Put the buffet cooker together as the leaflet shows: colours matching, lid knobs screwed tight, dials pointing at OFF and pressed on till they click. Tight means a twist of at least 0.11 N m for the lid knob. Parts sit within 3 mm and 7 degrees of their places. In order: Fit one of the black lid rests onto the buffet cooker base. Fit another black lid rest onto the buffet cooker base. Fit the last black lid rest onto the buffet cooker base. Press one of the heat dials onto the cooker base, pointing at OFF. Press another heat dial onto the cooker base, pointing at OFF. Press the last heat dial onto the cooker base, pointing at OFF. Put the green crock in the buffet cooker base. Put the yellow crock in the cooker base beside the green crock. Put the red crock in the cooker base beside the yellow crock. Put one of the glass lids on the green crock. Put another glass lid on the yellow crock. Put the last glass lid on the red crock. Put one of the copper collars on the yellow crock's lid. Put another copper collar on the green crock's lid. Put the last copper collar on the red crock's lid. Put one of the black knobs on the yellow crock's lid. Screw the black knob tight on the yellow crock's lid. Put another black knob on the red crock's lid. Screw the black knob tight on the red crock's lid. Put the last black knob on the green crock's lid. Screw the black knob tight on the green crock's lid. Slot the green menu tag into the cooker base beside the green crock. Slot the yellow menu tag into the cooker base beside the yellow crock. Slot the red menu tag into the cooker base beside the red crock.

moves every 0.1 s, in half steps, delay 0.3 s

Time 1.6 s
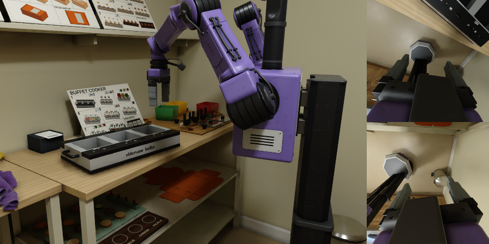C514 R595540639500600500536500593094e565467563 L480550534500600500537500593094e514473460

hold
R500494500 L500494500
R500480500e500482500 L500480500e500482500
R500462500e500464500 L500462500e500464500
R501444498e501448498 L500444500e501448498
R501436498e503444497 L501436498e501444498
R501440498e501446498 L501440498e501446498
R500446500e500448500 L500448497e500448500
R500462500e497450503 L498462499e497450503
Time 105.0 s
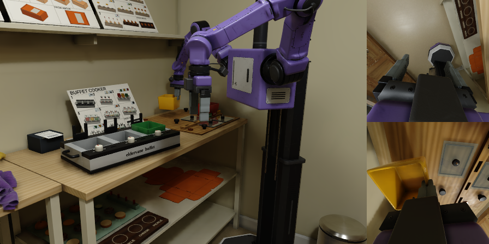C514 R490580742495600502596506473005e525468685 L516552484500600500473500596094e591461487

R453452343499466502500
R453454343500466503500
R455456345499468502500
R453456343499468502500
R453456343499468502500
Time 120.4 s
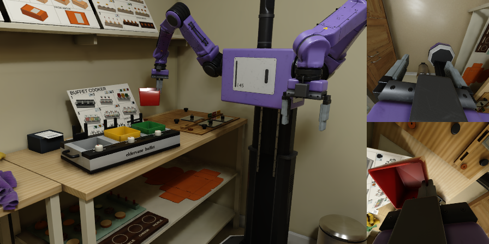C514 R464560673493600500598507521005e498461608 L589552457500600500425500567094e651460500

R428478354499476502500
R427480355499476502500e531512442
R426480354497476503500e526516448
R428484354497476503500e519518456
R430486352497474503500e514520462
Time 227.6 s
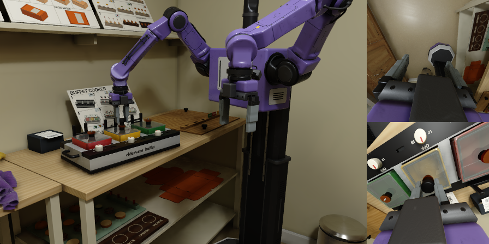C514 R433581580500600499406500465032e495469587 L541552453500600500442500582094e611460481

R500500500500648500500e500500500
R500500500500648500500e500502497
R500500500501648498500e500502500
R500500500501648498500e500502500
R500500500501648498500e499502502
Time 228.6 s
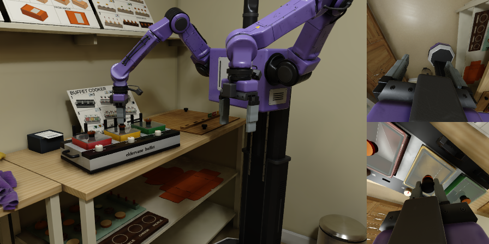C514 R433581580500600500521500598032e495470585 L541552453500600500442500582094e611460481

R500500500500648497500e497502500
R500500500500648497500e498500499
R500502500500648497500e499500502
R500502500500642497500e499500502
R500502500501602498500
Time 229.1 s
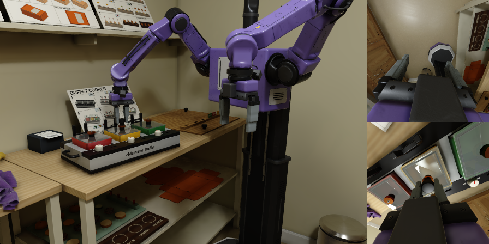C514 R433581580500600500596500528032e495470586 L541552453500600500442500582094e611460481

hold
R500502500500518500500
R500502500498504499500
hold
hold
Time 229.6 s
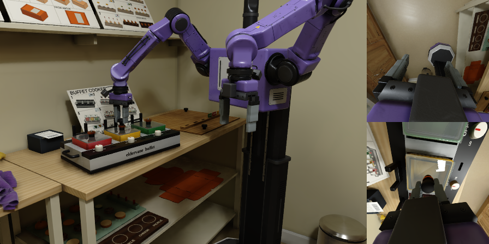C514 R433581580500600500589500454032e496470585 L541552453500600500442500582094e611460481

R499502502498500499514
R500502500498500499509
hold
hold
R500498500500474500500
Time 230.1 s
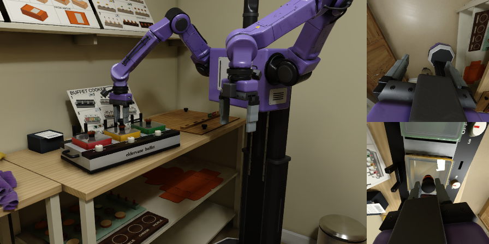C514 R433581581500600500588500453041e495470585 L541552453500600500442500582094e611460481

R500498500500428500500
R500498500500382500500
R500500500500358500500
R502500501500348500500
R500500500499348502500
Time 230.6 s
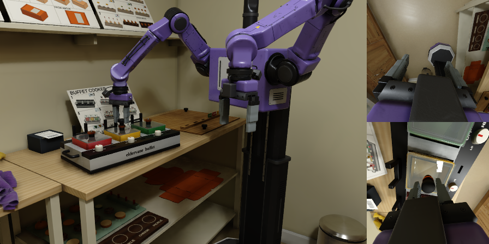C514 R433581580500600500599500483041e494469588 L541552453500600500442500582094e611460481

R502500501499346502500
R500500500499348502500
R500500500500348500500
R500500500500348500500
R500500500500348500500e467502569
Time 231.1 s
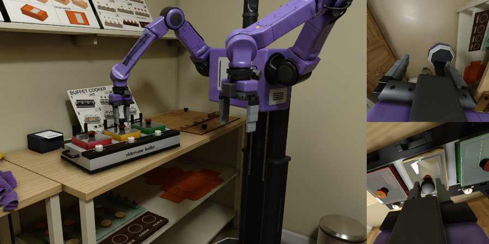C514 R433581581500600499559501580041e488466599 L541552453500600500442500582094e611460481

R500498500500348500500
R500498500499348502500
R500500500499348502500
R500500500499348502500
R500500500502348501500
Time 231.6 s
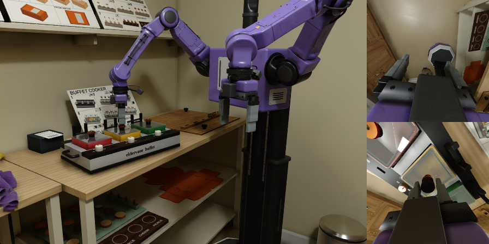C514 R433581580500600500455501589041e482466613 L541552453500600500442500582094e611460481

R500500500502348501500
R500500500500348500500
R500500500500348500500e470540572
R499500502499348502500
R499500502499348502500
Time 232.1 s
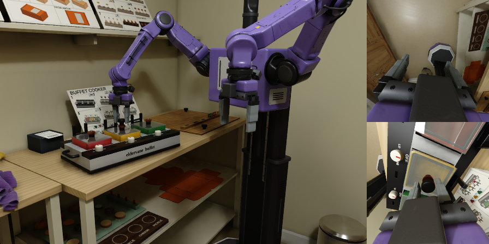C514 R433581580500600500400500499041e476471627 L541552453500600500442500582094e611460481

R500500500499348502500
R500500500500368500500
R500500500500406500500
R500500500500448500460
R500500500499478502500
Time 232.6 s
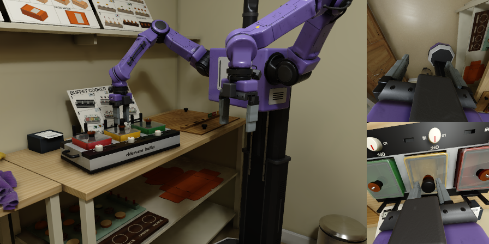C514 R433581580500600499454500411041e471480640 L541552454500600500442500582094e611460481

hold
hold
R500500500500500500500
hold
hold
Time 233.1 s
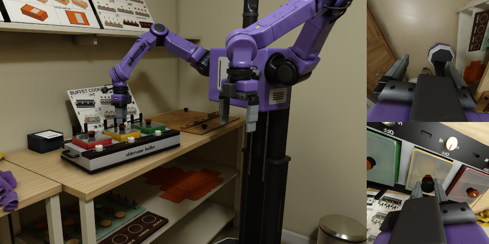C514 R433581581500600499476500403032e470482642 L541552453500600500442500582094e611460481

hold
R503500500500546500500e505490491
R503500500500592500500
R503500500500630500500
R502500501500640500500
R500500500500642500500
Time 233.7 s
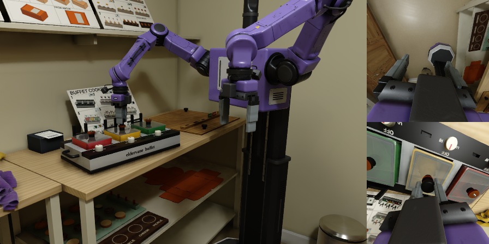C514 R433581580500600500465500406032e471480640 L541552453500600500442500582094e611460481

R500500500500642500500
R500500500501642498500e524466442
R500500500501642498500
R500500500501642498500
R500500500501642498500
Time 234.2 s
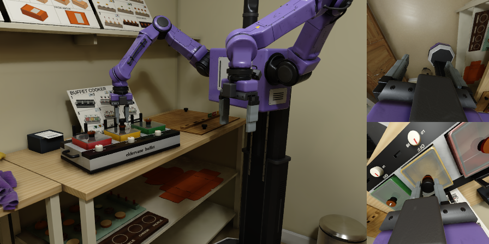C514 R433581581500600499402500480032e476471629 L541552453500600500442500582094e611460481

R500500500501642498500
R500500500501642498500
R500500500500642500500
R500500500498642499500e524492444
R500500500498642499500
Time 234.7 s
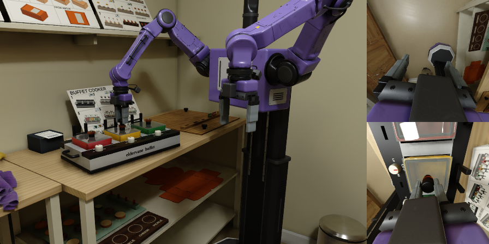C514 R433581580500600500432500574032e481466615 L541552453500600500442500582094e611460481

R500500500498642499500
R500500500500642500500
R499500502500642500500
R499500502500642500500
R499500502500642500500
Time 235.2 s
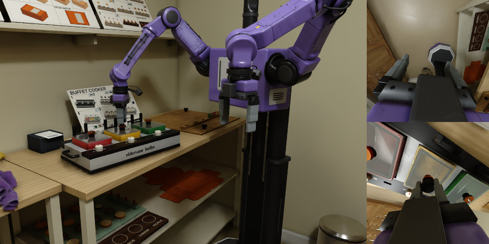C514 R433581580500600500529500596032e487465602 L541552453500600500442500582094e611460481

R500500500500642500500
R500500500500642500500
R500500500501642498500
R500500500501634498500
R502500501501596498500
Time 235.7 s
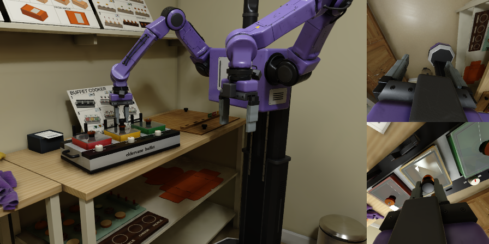C514 R433581580500600499597500524032e492467591 L541552453500600500442500582094e611460481

hold
R502500501500518500500
hold
hold
hold
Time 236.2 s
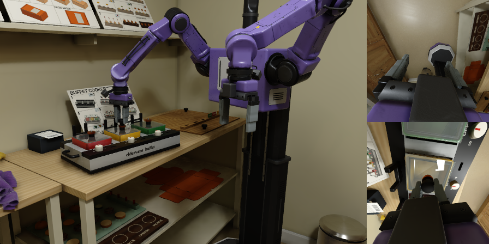C514 R433581580500600499589500454032e495470585 L541552453500600500442500582094e611460481

R500500500501500498514
R500500500501500498509
hold
hold
R500500500500472500500
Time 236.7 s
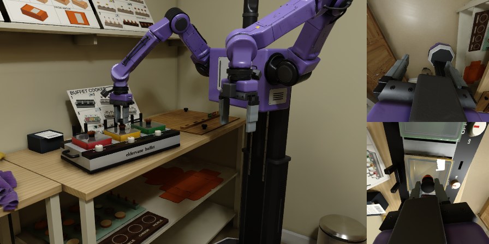C514 R433581580500600500588500452041e495470585 L541552453500600500442500582094e611460481

R500500500500426500500
R500500500499382502500
R500500500499358502500
R502500501499348502500
R500498500500346500500
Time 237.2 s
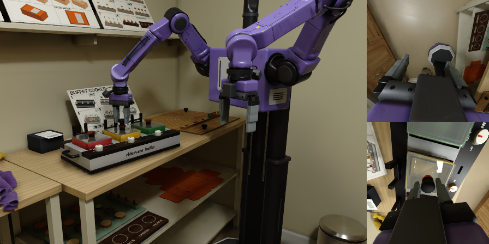C514 R433581580500600500599500483041e494469588 L541552453500600500442500582094e611460481

R500500500500346500500
R500498500500348500500
R500500500500348500500
R500500500500348500500
R500500500500348500500
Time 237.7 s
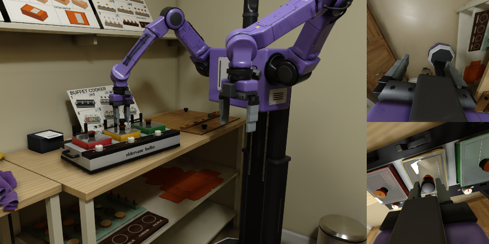C514 R433581581500600500559500581041e488466600 L541552453500600500442500582094e611460481

R500500500499348502500
R500500500499348502500
R500500500500348500500e468514573
R500500500500348500500
R500500500500348500500
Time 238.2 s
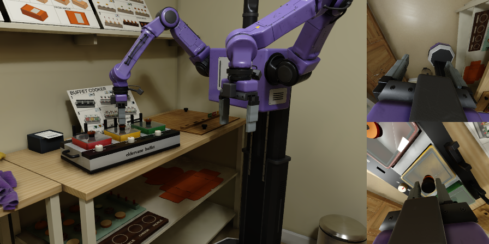C514 R433581580500600499455501589041e482466613 L541552453500600500442500582094e611460481

R499500502499348502500
R500500500499348502500
R500500500499348502500
R500500500500348503500
R500500500500348503500e475546563
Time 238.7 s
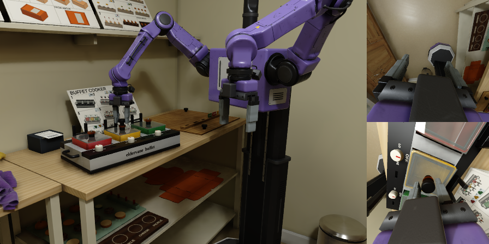C514 R433581581500600499400500499041e476471628 L541552453500600500442500582094e611460481

R500500500502348501500
R500500500500368500500
R499498502500406500500
R500500500500448500460
R500500500500478500500
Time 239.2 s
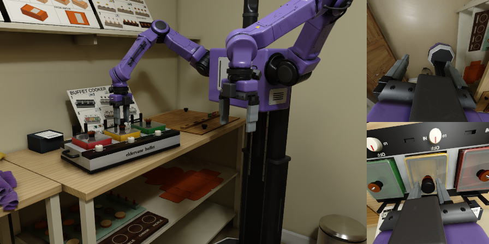C514 R433581580500600500454500411041e471480640 L541552453500600500442500582094e611460481

R501500498
hold
hold
hold
hold
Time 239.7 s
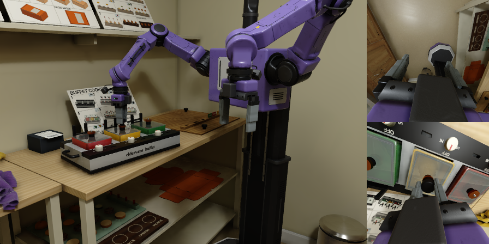C514 R433581581500600500476500403032e470482642 L541552453500600500442500582094e611460481

hold
R504500498
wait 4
R501500498500546500500
R501500498500592500500
R501500498500628500500e516462461
R501500498500640500500
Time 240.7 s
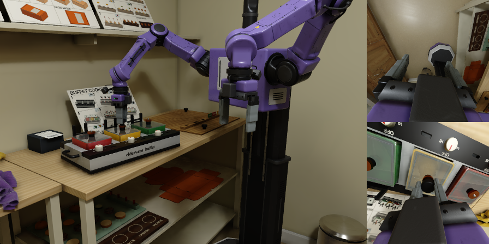C514 R433581580500600500472500404032e470481641 L541552453500600500442500582094e611460481

R501500498500642500500
R500500500500642500500
R502500501500642500500
R502500501501642498500
R500500500501644498500
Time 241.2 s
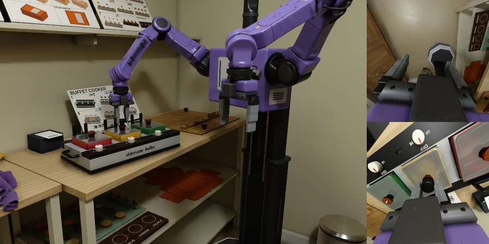C514 R434581580500600499405500469032e474473631 L541552453500600500442500582094e611460481

R499500502501642498500
R499502502501642498500e525484440
R499502502500642497500
R500502500498642499500
R500500500498642499500
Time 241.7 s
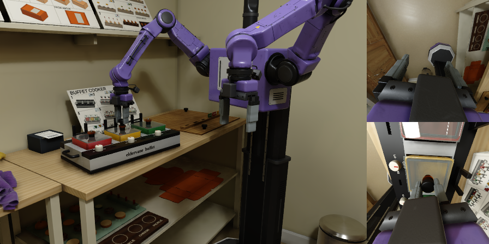C514 R434581580500600500425500566032e480467617 L541552453500600500442500582094e611460481

R500502500500642500500
R500502500500642500500
R500502500500642500500
R499500502498642499500
R499500502498642499500
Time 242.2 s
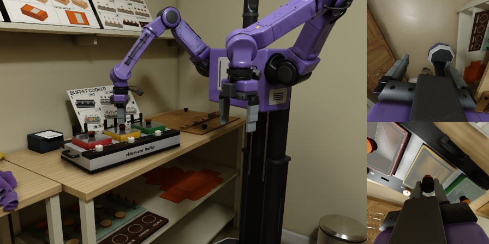C514 R434581580500600500518500598032e486465604 L541552453500600500442500582094e611460481

R499500502500642500500
R500500500500642500500
R500500500500642500500
R500500500500642500500
R500500500500634500500
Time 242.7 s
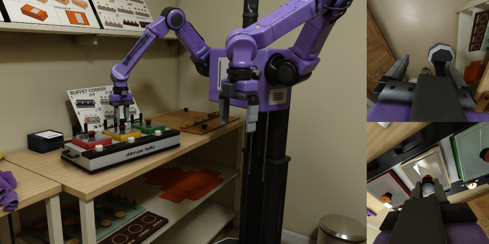C514 R434581580500600499594500534032e492467593 L541552453500600500442500582094e611460481

R500500500501596498500
R500500500501552498500
hold
R502500501500504500500
hold
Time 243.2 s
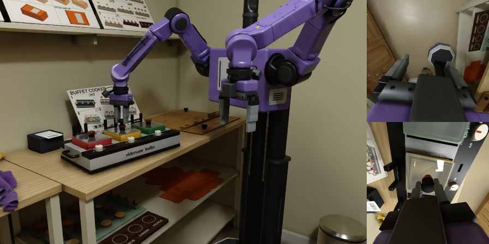C514 R433581580500600500589500455032e495470585 L541552453500600500442500582094e611460481

hold
hold
R500500500500500500515
R500500500500500500509
hold
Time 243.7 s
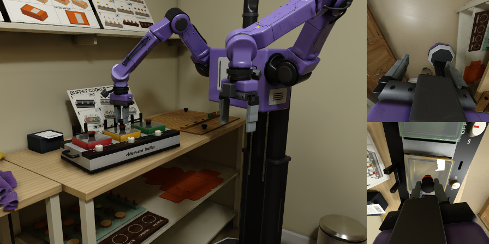C514 R433581580500600499588500453032e496470585 L541552453500600500442500582094e611460481

hold
R500500500500474500500
R502500501500426500500
R502500501500382500500
R502500501500356500500
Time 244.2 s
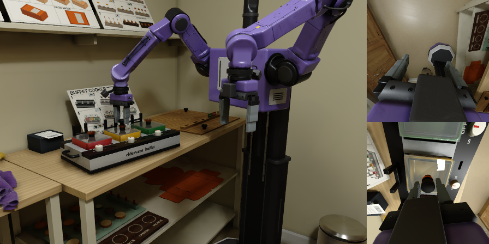C514 R433581580500600499589500455041e495470585 L541552453500600500442500582094e611460481

R500500500500348500500
R500500500500346500500
R500500500500348500500
R500498500499348502500
R498498499499348502500
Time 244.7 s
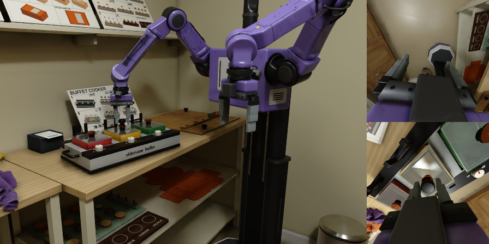C514 R434582580500600500588500547041e491467595 L541552453500600500442500582094e611460481

R500500500499348502500
R500500500500348500500
R500500500500348500500
R500500500500348500500
R500500500499348502500e467514572
